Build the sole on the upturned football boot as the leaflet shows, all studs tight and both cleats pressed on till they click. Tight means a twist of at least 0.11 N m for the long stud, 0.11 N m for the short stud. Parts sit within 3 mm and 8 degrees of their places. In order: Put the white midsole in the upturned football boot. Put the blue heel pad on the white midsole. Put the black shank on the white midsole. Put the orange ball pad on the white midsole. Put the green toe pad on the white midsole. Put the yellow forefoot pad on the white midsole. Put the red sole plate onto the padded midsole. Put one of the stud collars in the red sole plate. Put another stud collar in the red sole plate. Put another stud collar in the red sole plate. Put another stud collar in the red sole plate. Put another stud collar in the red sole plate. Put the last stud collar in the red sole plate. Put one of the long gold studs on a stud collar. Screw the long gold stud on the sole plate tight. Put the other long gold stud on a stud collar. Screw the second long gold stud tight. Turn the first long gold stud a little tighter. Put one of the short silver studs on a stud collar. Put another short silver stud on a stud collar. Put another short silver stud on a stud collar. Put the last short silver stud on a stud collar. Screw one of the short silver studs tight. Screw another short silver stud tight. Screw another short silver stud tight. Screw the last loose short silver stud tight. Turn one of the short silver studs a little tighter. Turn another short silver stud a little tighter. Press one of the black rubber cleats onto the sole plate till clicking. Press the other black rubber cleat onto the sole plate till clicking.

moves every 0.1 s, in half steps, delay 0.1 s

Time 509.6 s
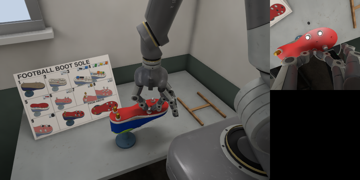C537 R514617379500600500600500491009t500482675i530594676m500515677r470595676e536471320

R500502497499606499500t500504499i500508496m500494498r500507497
R500502497500606500500i500511495r500510495
R499502496500584500500i500510495r500510495
R499502496500542500500i500507496r500508496
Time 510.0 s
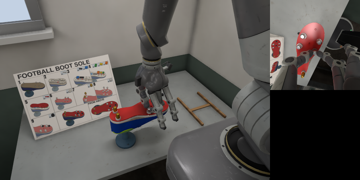C537 R514617378500600500555500416010t500482676i530603672m500515677r470602673e527474314

Ri500504497r500505497
Ri500503498r500503498
hold
R500500500500500500500i500502499m500495498
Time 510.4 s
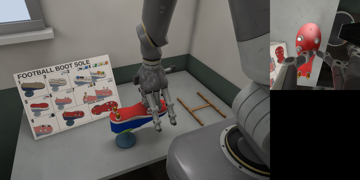C537 R514617378500600500545500411010t500481676i530609669m500515677r470609669e525475312

hold
hold
hold
R500500500500500500500
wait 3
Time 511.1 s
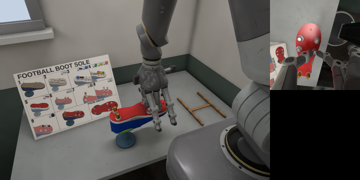C537 R514616378500600500545501410010t500482676i530610668m500515677r470610669e525475312

R501502499499478499500t500504499m500496499
R501502499499454499500t500501500m500499500
R501502499500428500500t500499500m500501500
R501502499500406500500t500498500m500502500
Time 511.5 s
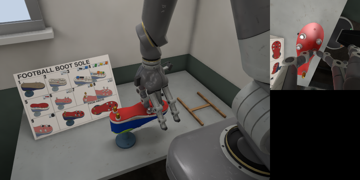C537 R514617378500600500565500424011t500481676i530610668m500516678r470610669e526474313

R501502499500396500500
R501502499500394500500
R501500501500394500500
R501498501500394500500
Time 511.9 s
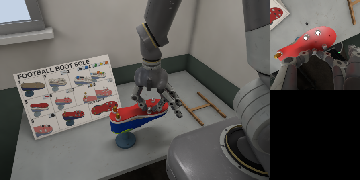C537 R514617378500600501600500493015t500479676i530610668m500517678r470610668e534471319

R499498501500394500500
R500500500500394500500
R499500501500396500500
R499500501499396499500
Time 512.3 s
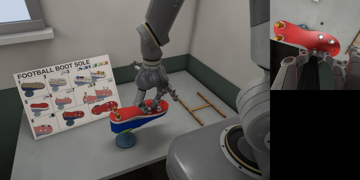C537 R514617378500600501574500568015t500479676i530610668m500517678r470610668e540470322

R499500501499394499500
R500498500499394501500
R500498500499398501500
R500500500500400500500
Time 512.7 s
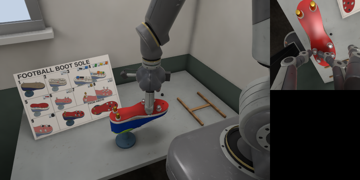C537 R514617378500600500511500599016t500479676i530610668m500518678r470610668e543469325

R500502500500400500500
R500500500500400500500
R500500500500398500500
R499500499500400500500
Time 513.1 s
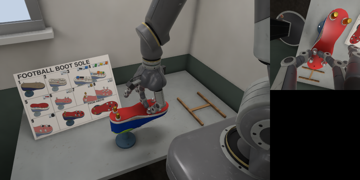C537 R514617378500600500431500572016t500479676i530610668m500518678r470610668e545469327

R500500500500430500500
R500500500500472500500
R500500500
hold
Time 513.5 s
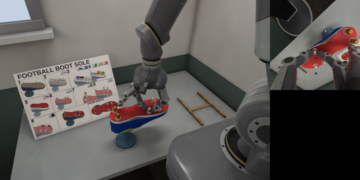C537 R514617378500600500408500538016t500479676i530610668m500518678r470610668e547469328

Rt500503499i500512491m500499500r500513490
Rt500506499i500514489m500496500r500515488
hold
R500500500500502500500t500501500m500499500r500506495
R500500500500504500500t500504498i500499500m500494497r500499501
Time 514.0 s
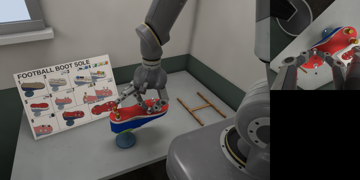C537 R514617378500600500408500539013t500481676i530622659m500517678r470623658e547469328

R500500500500514500500t500507497i500493506m500488495r500494505
R500500500500528500500t500510496i500492506m500486494r500493506
R500500500500554500500i500492506r500492506e489502494
R501500501500582500500i500492506m500486495r500492506
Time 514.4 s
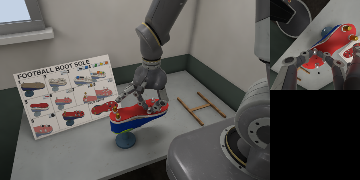C537 R514617378500600500413500549011t500482676i530619662m500515677r470619661e547469328

R501500501500598500500i500492505r500492506
R501500501500602500500i500492505r500492505
R503500500500602500500i500492505r500492505
R501500499500600500500i500492505m500487495r500492505
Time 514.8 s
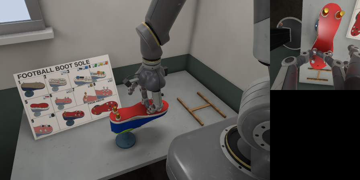C537 R514617378500600500456500590010t500482676i530610668m500515677r470612667e544469326

R501500499500600500500i500492504r500492505
R501502499500602500500i500491504r500492504
R501502499500602500500i500493504r500493503e482504486
R503502497500604500500
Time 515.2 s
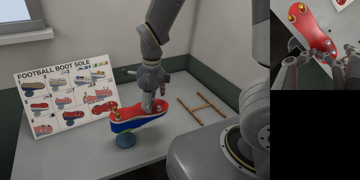C537 R514617379500600500532500595010t500482676i530600673m500515678r470602673e542470324

R503502497500606500500r500496502
R501502499500606500500
R501502499500606500500t500508497m500489495r500499501
R501502499500606500500t500504499i500504498m500494498r500504498
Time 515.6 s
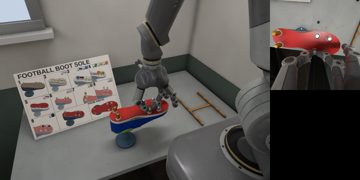C537 R514617378500600500590500543009t500482676i530595676m500514677r470596676e538470321

R501502499499606499500i500509495m500495498r500509496e466508480
R500502497499606499500i500511494r500511494
R500502497501606499500i500510494r500509495
R501502499501606499500t500505498i500507496r500507496
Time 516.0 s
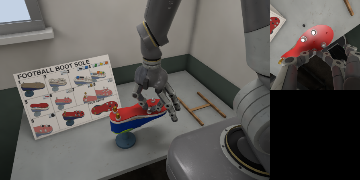C537 R514617378500600500589500454010t500481676i530602673m500515677r470602673e532472317

R500502497500590500500
R500502497500548500500i500503498r500503498
R501502499
hold
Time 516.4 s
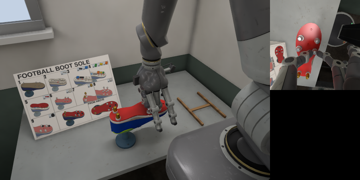C537 R514617378500600501547500412010t500481676i530609669m500515677r470609669e526474312

hold
R501502499499480499500t500503499m500497499
R501502499499456499500t500501500m500499500
R501502499500426500500t500499500m500501500
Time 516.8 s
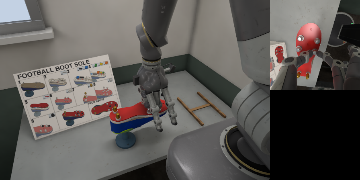C537 R514617378500600500550500413010t500481676i530610668m500515677r470610668e526474313

R501502499499404501500t500498500m500502500
R501500499500392500500
R501500501500392500500
R500500500500394500500
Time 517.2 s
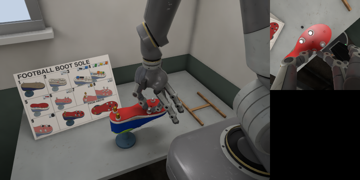C537 R514617378500600500593500463015t500479676i530610668m500516677r470610668e533472318

R500500503500394500500
R500500500500394500500
R500500500500394500500
R500500500500394500500
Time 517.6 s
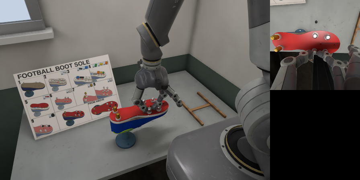C537 R514617378500600501591500542015t500479676i530610668m500517678r470610668e539470322

R499500501500396500500
R499498501500398500500
R499498501499398499500
R500500500499398499500
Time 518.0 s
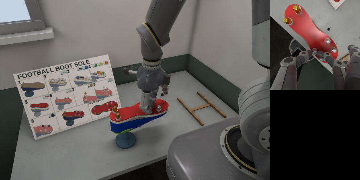C537 R514617378500600501541499591015t500479676i530610668m500517678r470610668e543470324

R499500499500400500500
R499500499499400501500
R500500500500400500500
R501502501500400500500
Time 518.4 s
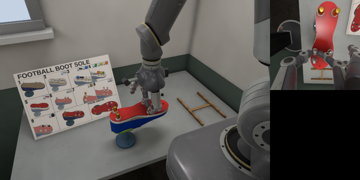C537 R514617378500600500457500590016t500479676i530610668m500518678r470610668e545469326

R500500500500400500500
R500500500500426500500
R500500500500468500500
hold
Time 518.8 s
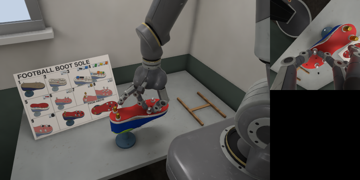C537 R514617378500600500409500541016t500479676i530610668m500518678r470610668e547469328

hold
Rt500505500i500515489m500496501r500515489
hold
Rt500505500m500501500
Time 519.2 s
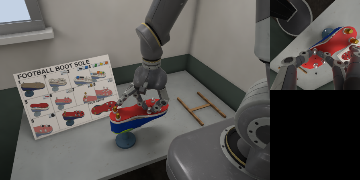C537 R514617378500600500408500539013t500480676i530618663m500517678r470617663e547469328

Rt500502499i500503498m500496498r500503497
Rt500506497i500497502m500490495r500498502
Rt500509496i500493506m500484494r500493506
R500500500i500492506m500485494r500493506
R500500500500502500500t500509496i500492506r500492506
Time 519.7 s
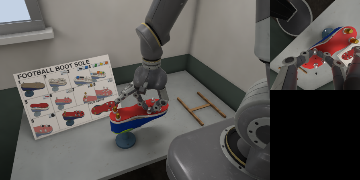C537 R514617378500600500408500539011t500482676i530621660m500515678r470622660e547469328

R500500500500506500500i500492506r500492506
R500500500500520500500i500492505r500492506
R500500500500538500500i500492505r500492505
R500500500500566500500i500492505r500493505e486500494
